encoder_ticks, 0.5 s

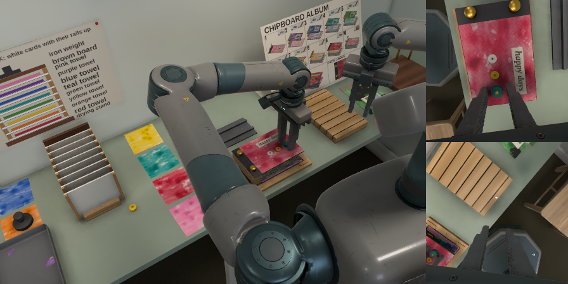R joints 87 52 -74 124 -84 102 -59, 492 -252 166, 0 1 -100, -74 -67 0, 32. L joints 98 10 -104 101 -85 76 12, 532 -47 74, 0 0 -100, 98 21 0, 36. Torso joints 626. Camera -182 380 966, 66 -18 -73, -33 -94 -7
3035,2637,1204,3463,1090,3207,1375,32,3164,2161,864,3202,1084,2914,2183,36,626

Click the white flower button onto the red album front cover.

3035,2636,1204,3463,1090,3207,1376,32,3211,2259,871,3324,1105,2923,2199,36,626
